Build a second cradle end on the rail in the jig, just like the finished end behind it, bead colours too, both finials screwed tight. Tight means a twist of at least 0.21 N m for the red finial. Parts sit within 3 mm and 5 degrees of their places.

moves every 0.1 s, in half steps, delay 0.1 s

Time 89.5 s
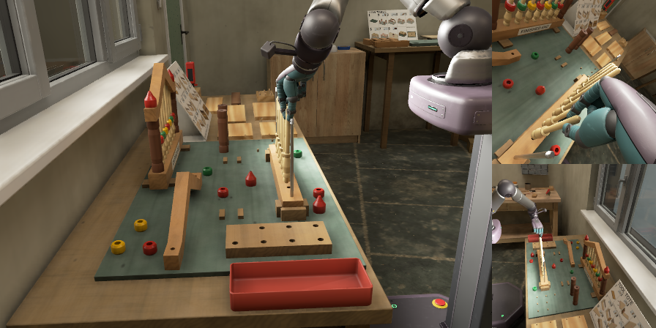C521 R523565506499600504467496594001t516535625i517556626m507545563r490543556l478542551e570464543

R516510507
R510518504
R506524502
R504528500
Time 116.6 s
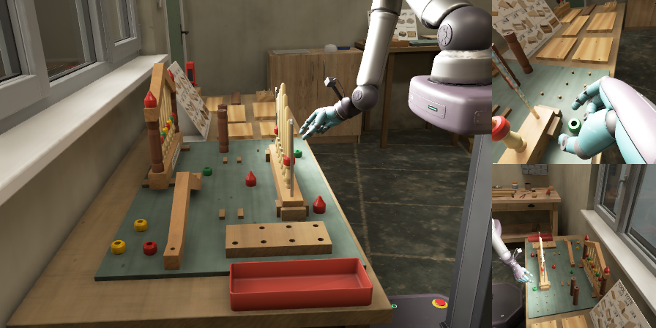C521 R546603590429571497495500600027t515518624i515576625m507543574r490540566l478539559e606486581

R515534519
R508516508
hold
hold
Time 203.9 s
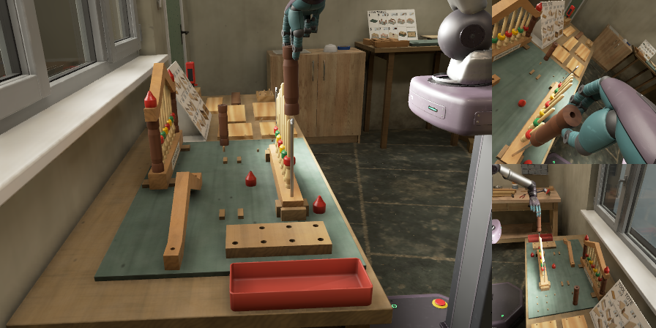C521 R525526493496599515488485598022t515528623i524567625m506563624r490543556l478542551e593439509

R512508503
R508514502
R504520500
R502522500
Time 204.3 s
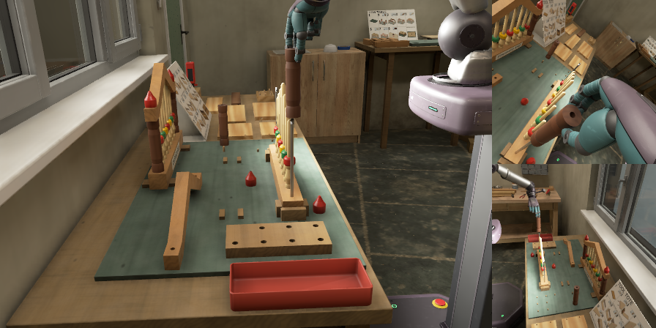C521 R527528492494599512488487598022t515528623i524567625m506563624r490543556l478542551e595438509

R502520502
R502518502
hold
hold
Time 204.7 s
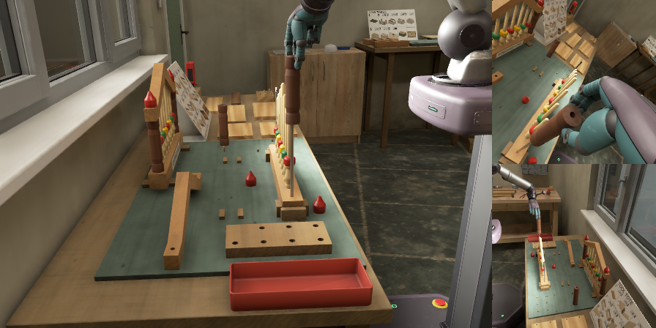C521 R527532492494599512488487598022t515528623i524567625m506563624r490543556l478542551e593439509

hold
R504526502
R506552502
R504580502
R500590502
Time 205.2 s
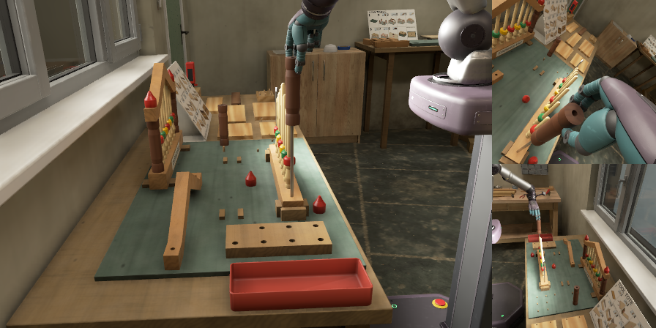C521 R527535492493599512488487598022t515528623i524567625m506562624r490543556l478542551e591440510

R498594500t504514497i497486496m500500501
R498596498
R500596498t504513497i498487497m500497498
R500594500
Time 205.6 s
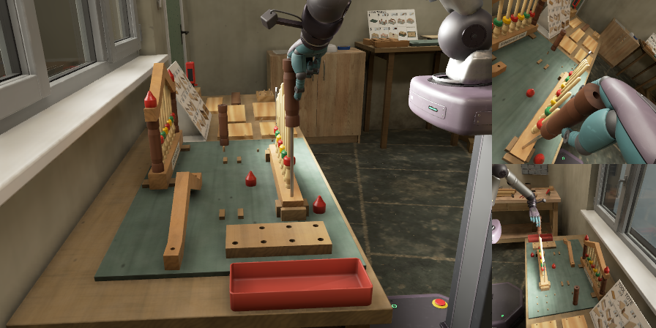C521 R527548492493599512488487598021t515528623i523568625m506562624r490543556l478542551e579445509

R502588502
R502586502
R504580502i498486496m500500501
R502570502
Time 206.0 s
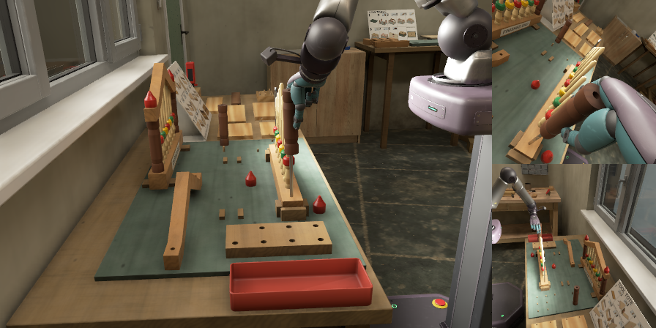C521 R526566492494599512488487598020t516528624i524568626m506559622r490543556l478542551e568453508

R502556500i498488496
R502542500
R502524500
Rm500499499
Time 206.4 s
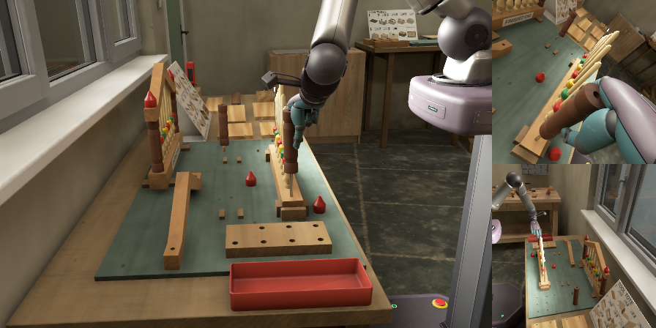C521 R526577493493599512488488599021t516528624i523568625m506560624r490543556l478542551e561459506

hold
hold
Rt502510498i499491498
Rt500503499i500497499
Rt500499500i500501500m500501500
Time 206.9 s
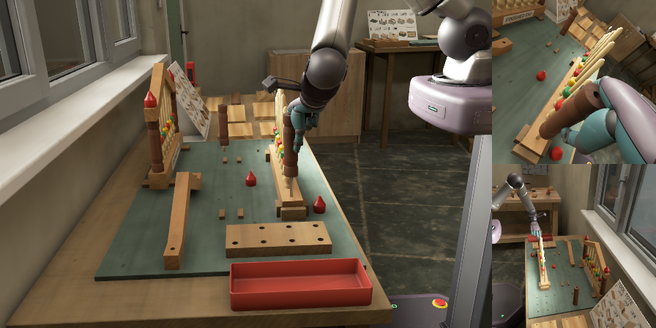C521 R527579493493599511488488599020t516528624i523568625m506559623r490543556l478542551e560460506

Rt500497500i500503500m500504501
Rt501495500i500505500m500506501
Rt500489500i500511500m500515501r500498504l501498502
Rt500488500i500511500m500514501r500499504l501498503
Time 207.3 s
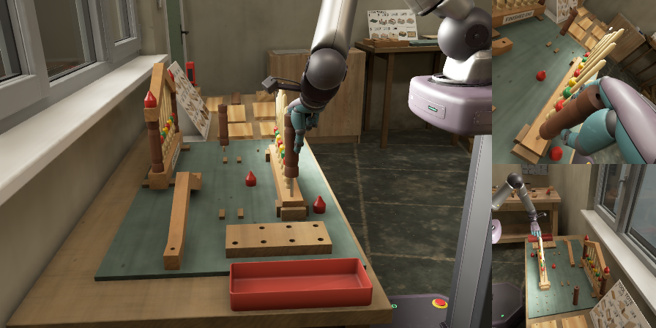C521 R527579493493599512488488599025t515526624i523571625m506561623r490543556l478542551e560460506

Rt500494500i500509499m500510501r500498507l500498506
Ri500501500m500504501r500500504l500499504
Ri500496501m500502501r500500503
Ri500495501r500500502l501500502
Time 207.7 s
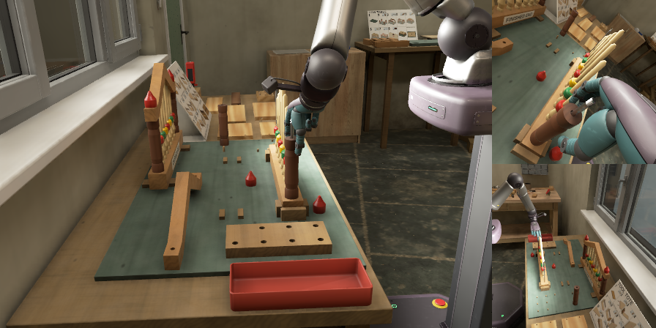C521 R526579492494599512488487598049t515515624i524582625m506576625r490541562l478539557e560460506

Rr500500502
R502496500t499501501r500500502
R502480500l500500501
R504460500r500499501l500500501e523476513
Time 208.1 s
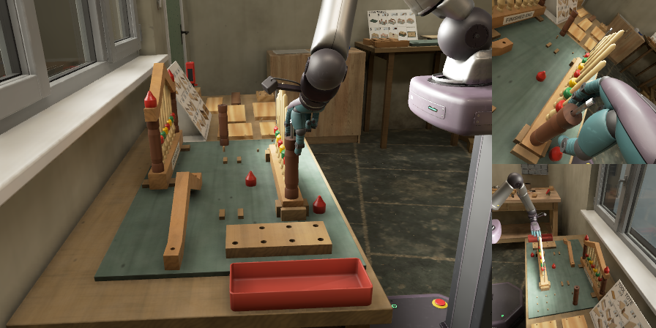C521 R526578492494599512488487598047t515516624i524578626m506577625r490541565l479539559e560460506

R502432502r500499501
R500410506
R495398520498496500500
R492398540498494500500
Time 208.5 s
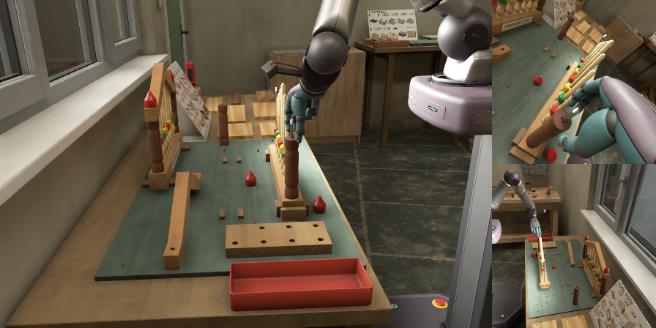C521 R527571492493599512488487598046t515517625i524578626m506577625r490540566l479539559e566454508

R483416573498492500500
R471438601498490500500
R462466620498490498500
R458484628500488498500
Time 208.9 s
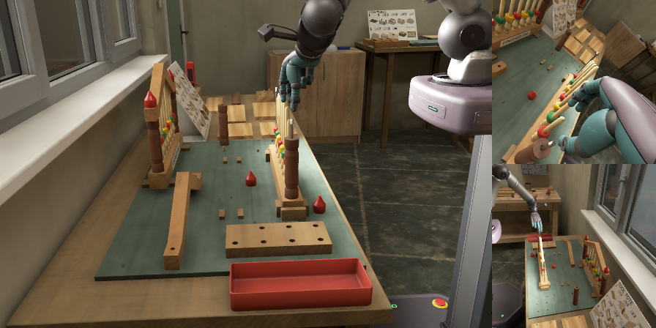C521 R523554502493599511484488598046t515517625i524578626m506577625r490540566l479539559e581445514

R456496628500490498500
R452502626500490500500t500499500m500501500
R448506624498490500500
R446510626498490500500i500501500
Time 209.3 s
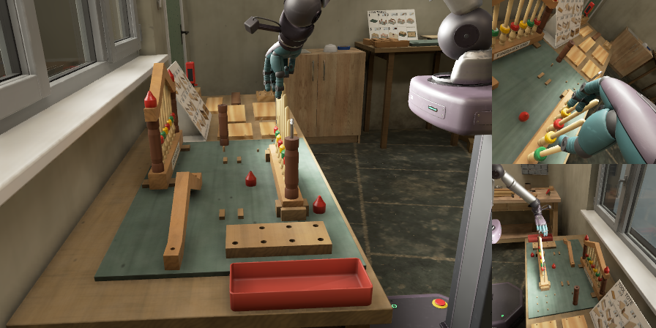C521 R517552521494599510478489597046t515517625i524578626m506577625r490540566l479539559e586443521

R446512626498490500500
R446516624500490500500t500499500m500501500
R446520626500490500500e479534561
R444524626500490500500t500499500
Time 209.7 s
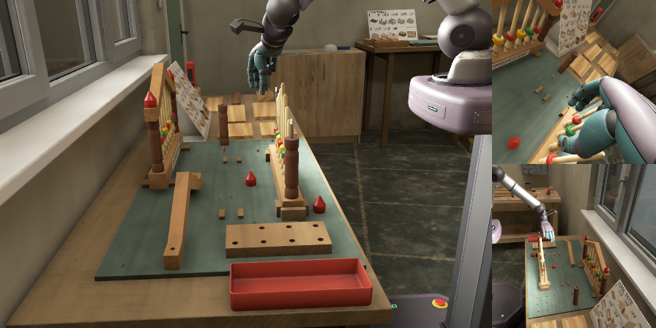C521 R506554546495600508471491595048t515516625i524578626m506578625r490540566l479539559e584447529

R444528630500490500500
R446530628500492500500t500499500i500501500m500501500
R448530628500492500500
R450528628498492500500t500498500i500501500
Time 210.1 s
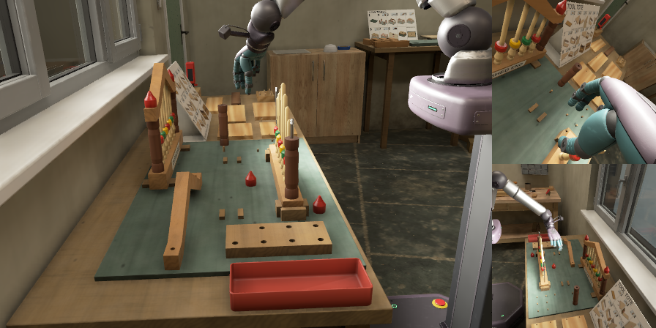C521 R496559568495600507465492593049t515515625i524579626m506579625r490540566l479539559e580454540

R452530630498490502500
R454532632498490502500i500501500m500501500
R458534630500490500500
R460536628500490500500
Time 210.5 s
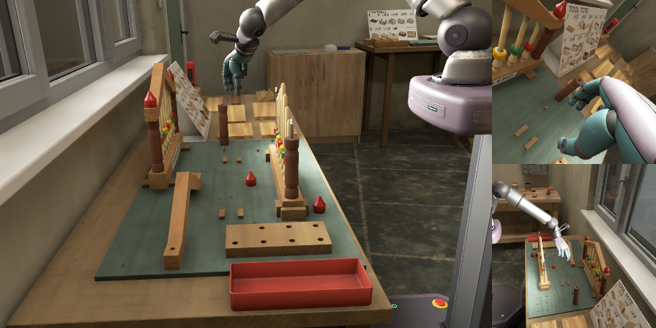C521 R487564590496600506460493592051t514513625i524579626m506580625r490540566l479539559e576465551

R464536626500490500500
R466538627500490500500
R470536629500490500500
R474532629500490500500
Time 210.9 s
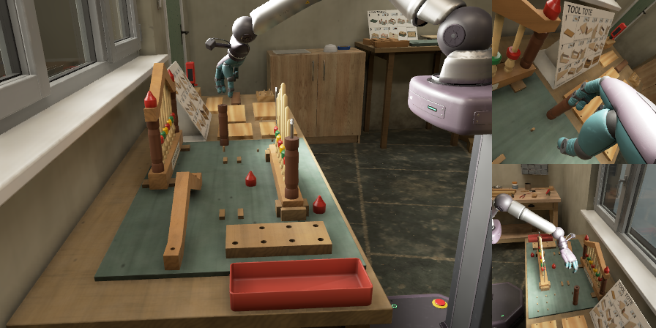C521 R481570613496600505455494589052t514513625i524580626m506581625r490540566l479539559e573480563

R483528613500490500500
R492524588500490500500
R496516550
hold
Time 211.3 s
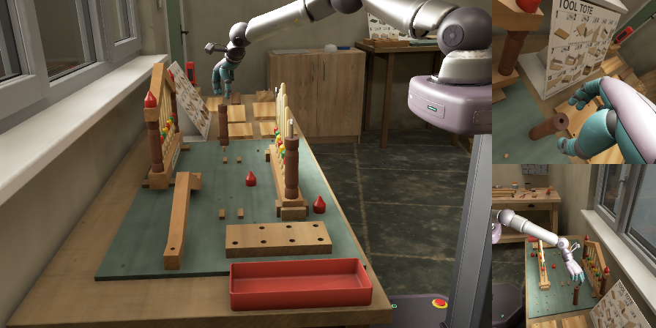C521 R477575632497600504450495586052t514513625i524580626m506581625r490540566l479539559e571500570

hold
hold
hold
hold
hold
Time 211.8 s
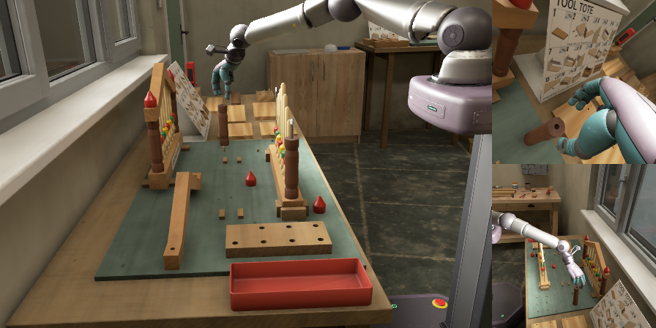C521 R477576636497600504448495585052t514513625i524580626m506581625r490540566l479539559e570503570

R502498494
hold
R502496494
hold
hold
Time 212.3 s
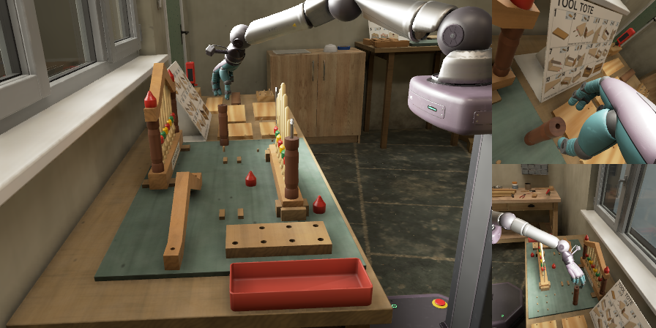C521 R477576636497600504448495585052t514513625i524580626m506581625r490540566l479539559e571503570

hold
R502516494
R500534492
R502548492
R502548494
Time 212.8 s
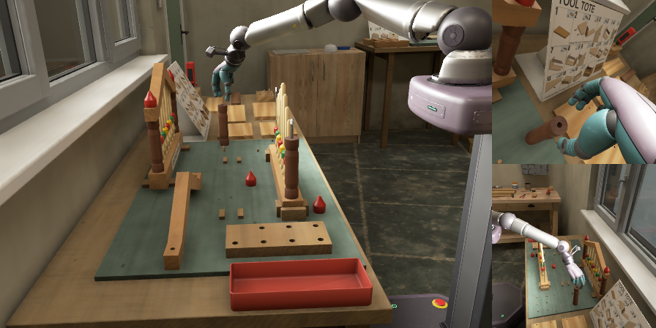C521 R477579635497600504448495585052t514513625i524580626m506581625r490540566l479539559e570504570

R504540496
R502532496
hold
R502506498
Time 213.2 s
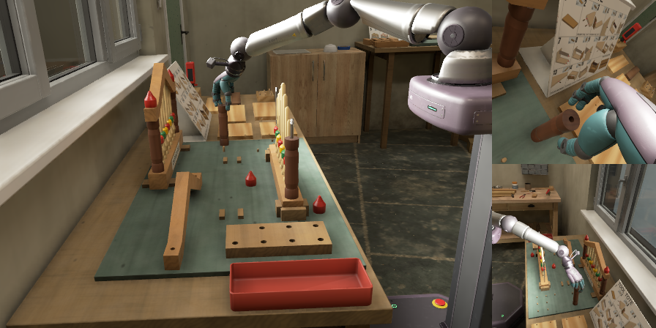C521 R477587635497600504448495585052t514513625i524580626m506581625r490540566l479539559e569508571

R502500498
Rt501506500i500495500m500495500
hold
Ri500495500m500495500
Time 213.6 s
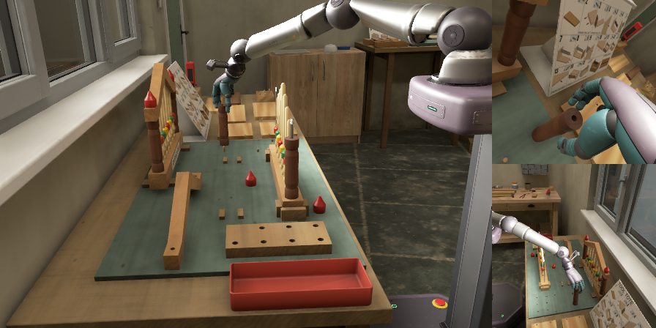C521 R477588635497600504448495585050t515514625i524579626m506580625r490540566l479539559e569508570

Rt500505500i500494500m500495500
Rt500505500i500493500m500495500
Ri500493500m500495500
Rt500505500i500493500m500495500
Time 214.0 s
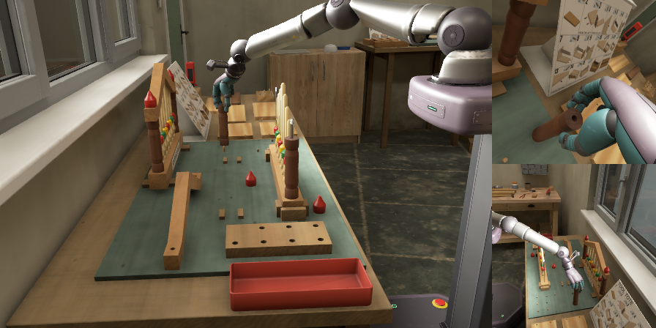C521 R477588635497600504448495585038t515520625i524572626m506573625r490540566l479539559e569508570

Rt500505500i500493500m500495500
Rt500506500i500493500m500495500
Rt500501499i500498499m500495500
Rt500506498i499496498m500498499
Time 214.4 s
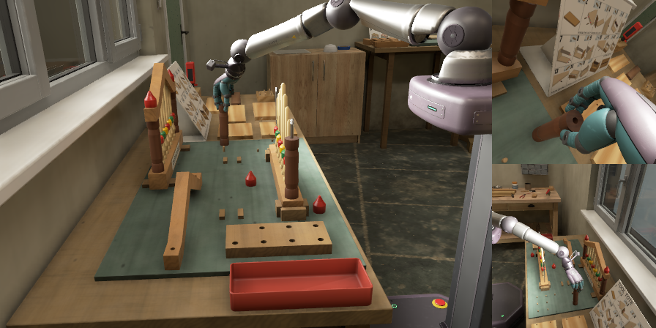C521 R477588635497600504448495585026t515525625i524565626m506568626r490540566l479539559e569508570

Rt501514497i499494498m500496498r500500498l500501498
Rt502521495i499491498m500494497r500500497l501500497
Rt502520495m499493497l501501497
Ri498489497m499491497r500500497l501501498
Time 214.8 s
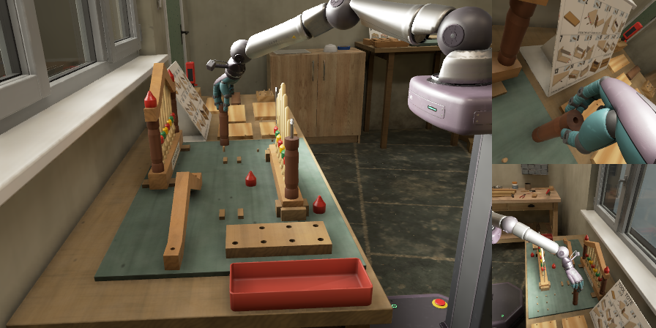C521 R477588635497600504448495585024t515527625i524564626m507567625r490540564l479539558e569508570

Rr500500497l501500498
Rl500500498
Rr500500497l500500498
R502494498
R502482498r500501497l500501498
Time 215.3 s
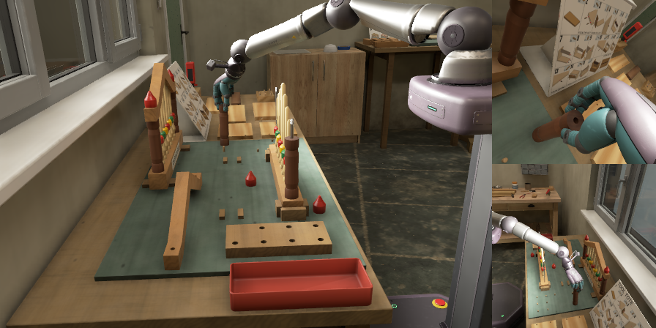C521 R477588635497600504448495585023t515527625i524563626m506566625r490540561l479540555e569508570

R502466498
R502448498
R500440496r500501498l500501498
R500452496
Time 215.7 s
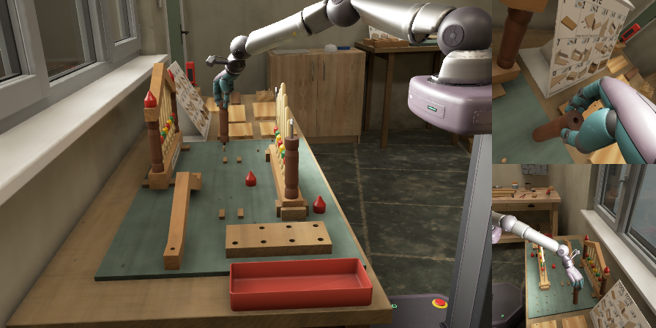C521 R477584635497600504448495585023t515527625i524563626m506566625r490541558l478541552e570506571

hold
Rr500502499
hold
hold
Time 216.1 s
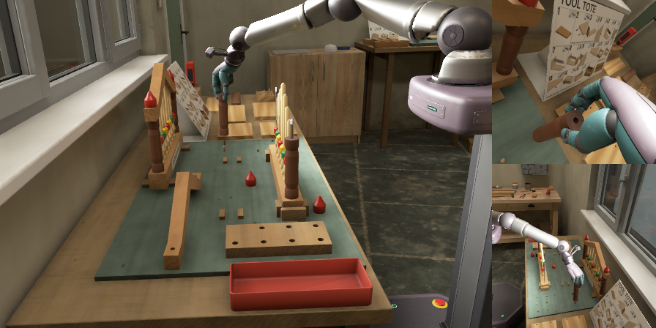C521 R476578635497600504448495585023t515527625i524563626m506566625r490542556l478542551e571503570

R508470490500514500500
R517442481500528500500
R528414467500540500500
R538406458500544498500
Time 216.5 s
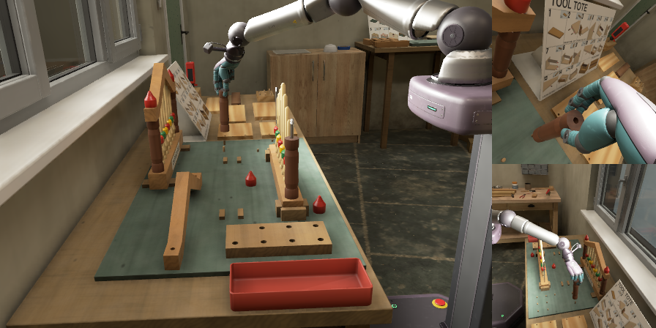C521 R478573633497600504456495590023t515527625i524563626m506566625r490543555l478542551e570499569

R546404450500546498500e506406458
R555404442500546498500
R561402437498544498500
R567400435498544498500
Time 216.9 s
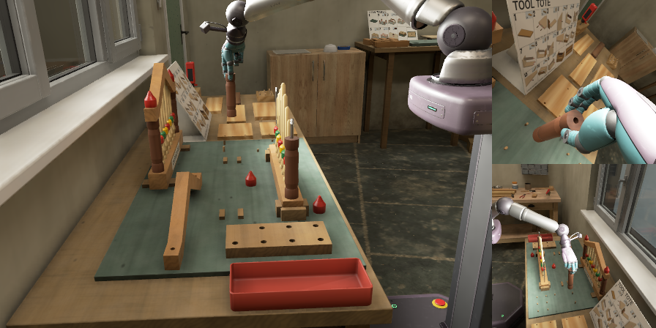C521 R485557624499600505482495598023t515527625i524563626m506566625r490543555l478542551e572483563

R569400437498542498500
R569404435498542498500
R571406431498540498500
R576408425498540498500
